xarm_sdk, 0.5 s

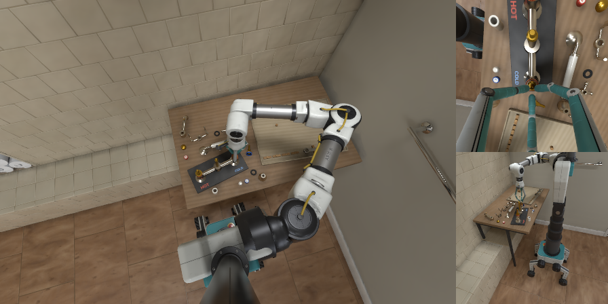R 395 -164 891, 0 0 -100, 94 -35 0, 12, tips 0 -13 199, 11 6 199, -11 6 199. Base. Camera 56 -25 1865, 34 -10 -93, -30 -95 0
arm.set_servo_cartesian([394.6, -164.2, 891.2, 179.8, 0.0, 69.3])
arm.set_gripper_position(61)
arm.move_thumb(0.0, -12.7, 199.2)
arm.move_index(11.0, 6.3, 199.0)
arm.move_middle(-10.8, 6.4, 199.1)
base.move(0.0, 0.0, 0.0)

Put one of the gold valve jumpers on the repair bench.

arm.set_servo_cartesian([394.1, -164.5, 875.9, 179.7, 0.0, 69.3])
arm.move_thumb(0.0, -12.1, 198.8)
arm.move_index(11.4, 6.5, 199.1)
arm.move_middle(-11.0, 6.7, 199.2)
base.move(0.0, -0.1, 0.0)
